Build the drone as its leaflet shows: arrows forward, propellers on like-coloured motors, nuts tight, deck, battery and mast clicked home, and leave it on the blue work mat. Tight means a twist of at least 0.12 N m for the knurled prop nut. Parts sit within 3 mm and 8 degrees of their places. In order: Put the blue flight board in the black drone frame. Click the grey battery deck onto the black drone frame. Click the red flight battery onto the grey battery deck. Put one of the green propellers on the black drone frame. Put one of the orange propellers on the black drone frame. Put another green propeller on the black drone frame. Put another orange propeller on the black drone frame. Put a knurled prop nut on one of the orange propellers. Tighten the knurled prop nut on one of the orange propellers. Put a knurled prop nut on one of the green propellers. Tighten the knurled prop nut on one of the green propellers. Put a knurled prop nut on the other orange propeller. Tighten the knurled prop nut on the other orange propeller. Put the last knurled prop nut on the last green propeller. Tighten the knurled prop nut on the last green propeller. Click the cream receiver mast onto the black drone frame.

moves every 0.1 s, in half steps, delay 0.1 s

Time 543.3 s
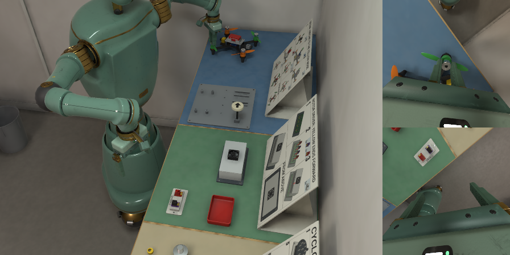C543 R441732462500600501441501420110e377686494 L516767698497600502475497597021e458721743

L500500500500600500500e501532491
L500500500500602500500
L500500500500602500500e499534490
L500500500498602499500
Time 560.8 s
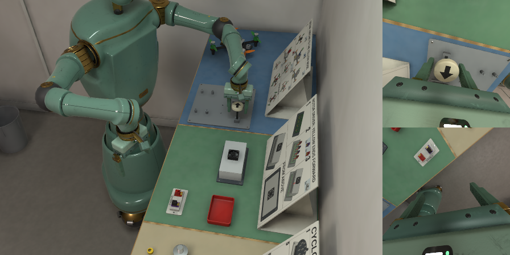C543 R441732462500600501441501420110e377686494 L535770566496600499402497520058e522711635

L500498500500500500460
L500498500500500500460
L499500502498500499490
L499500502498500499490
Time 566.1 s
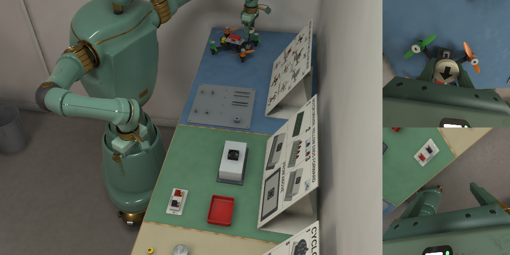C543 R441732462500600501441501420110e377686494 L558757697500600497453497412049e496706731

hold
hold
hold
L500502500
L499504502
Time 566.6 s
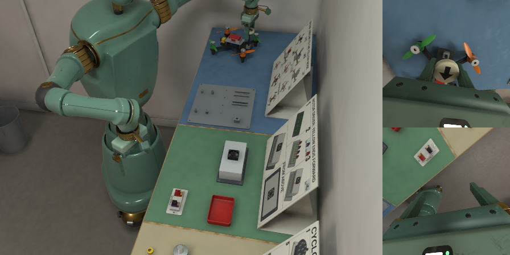C543 R441732462500600501441501420110e377686494 L558758697500600496453497412049e496706731

L499506502
L500508500
L500510500
L498510499
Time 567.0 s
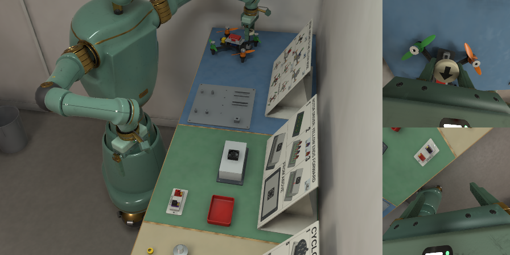C543 R441732462500600501441501420110e377686494 L558760698500600497453497412049e496706731

L498506499
L500504500
hold
hold
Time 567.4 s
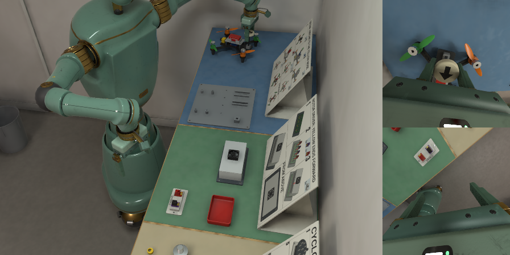C543 R441732462500600501441501420110e377686494 L558761697500600497453497412049e496706731

hold
L500500500
L500504500
L500506500
L500504500
L499504502
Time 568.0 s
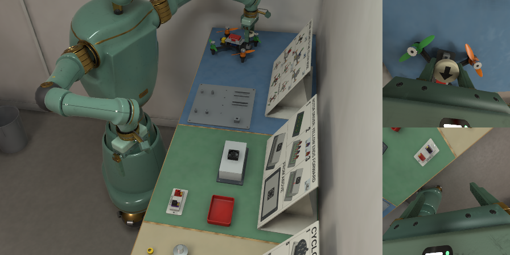C543 R440732462500600501441501420110e377686494 L558762697500600497453497412049e496706731

L500506500
L500508500
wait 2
L500504500
L500500500
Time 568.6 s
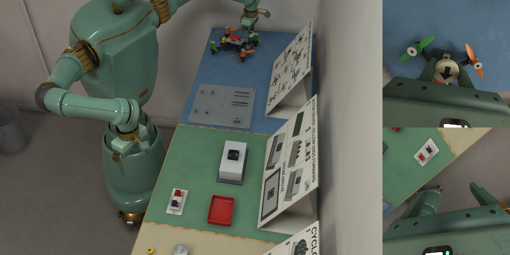C543 R440732462500600501441501420110e377686494 L558762698501600496453497412049e496706731

L500496500
L500494500
L500490500
hold
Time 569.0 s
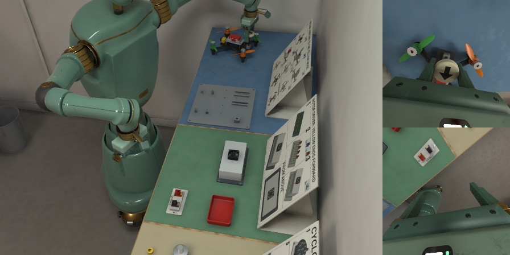C543 R441732462500600501441501420110e377686494 L558762698500600497453497412049e496706731

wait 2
L500498500
L498500499
L497504501
L497504501
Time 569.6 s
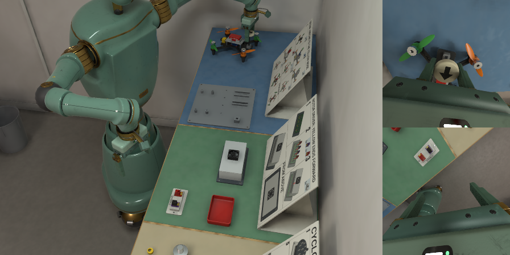C543 R441732462500600501441501420110e377686494 L558762697500600497453497412049e496706731

hold
hold
L496500502500500500516
L496500502500500500517
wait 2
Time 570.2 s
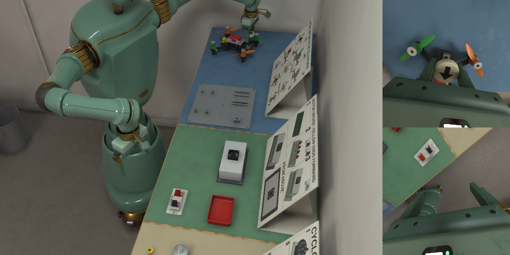C543 R441732462500600501441501420110e377686494 L558762697500600497453497412056e496706731

hold
L499496502
L500482500
L500466500
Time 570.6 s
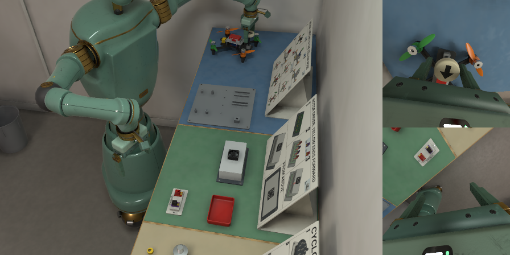C543 R441732462500600501441501419110e377686494 L558761698500600497453497412066e496706731

L500444500
L497428501
L493414503
L485406505
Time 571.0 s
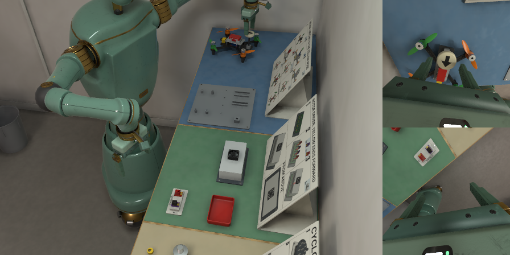C543 R441732462500600501441501420110e377686494 L557748698500600496453497412066e496705731

L466412512e494498506
L446426518
L439438521
L441452522
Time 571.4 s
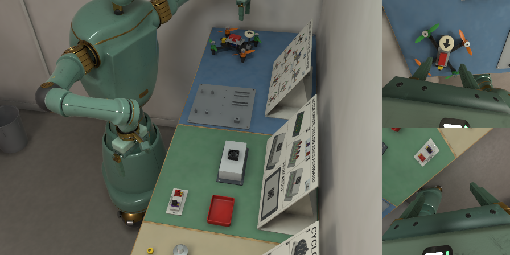C543 R441732462500600501441501419110e377686494 L548729701501600496452497412066e492704733

L453466518e468478517
L465478513e471474515
L480488506
hold
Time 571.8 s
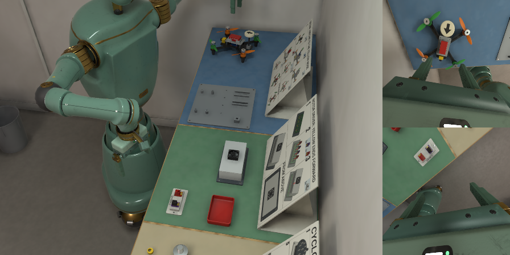C543 R440732462500600501441501420110e377686494 L540724704501600497453497412066e487701737

hold
hold
hold
hold
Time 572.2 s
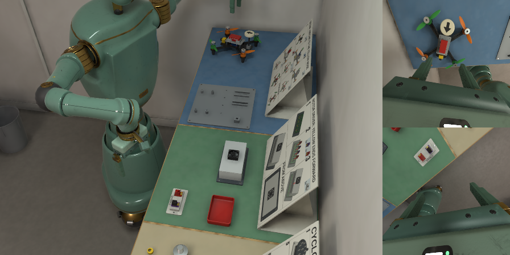C543 R441732462500600501441501420110e377686494 L540724704500600497453497412066e487700737

hold
hold
hold
hold
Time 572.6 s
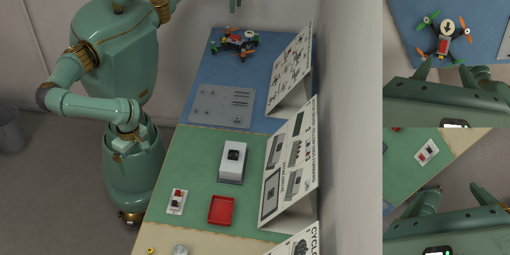C543 R441732462500600501441501420110e377686494 L540724704500600497453497412066e487700737

hold
hold
hold
hold
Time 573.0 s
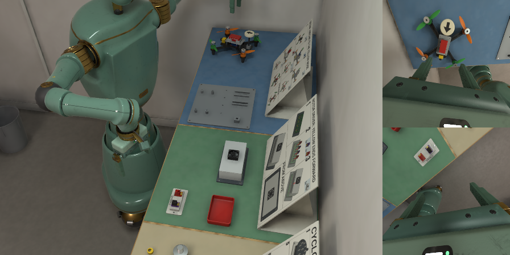C543 R441732462500600501441501420110e377686494 L540724704500600497453497412066e487700737

done
